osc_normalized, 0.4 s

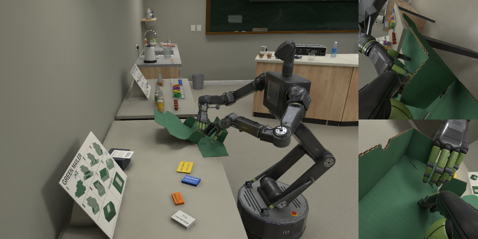R 546 -55 814, 22 0 -97, 5 100 1, 96, tips 14 -11 122, 23 105 125, 4 106 125, -12 107 122, -27 103 103. L 520 101 840, 54 -4 -84, 1 100 -4, 88, tips 15 5 124, 21 -99 126, 4 -98 125, -13 -99 122, -27 -97 106. Base. Camera 895 1636 1610, -11 -92 -38, -99 12 -1

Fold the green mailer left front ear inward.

[0.000, 0.000, 0.000, 0.000, 0.000, 0.000, -0.99, 0.000, 0.000, 0.000, -0.010, 0.014, -0.010, 0.000, 0.000, 0.000, 0.000, 0.000, 0.000, 0.000, 0.000, 0.000, 0.104, -0.003, -0.107, 0.000, 0.000, 0.000, -0.83, 0.000, 0.000, 0.000, 0.000, 0.000, 0.000, 0.000, 0.000, 0.000, 0.000, 0.000, 0.000, 0.000, 0.000, 0.000, 0.000, 0.000, 0.000]
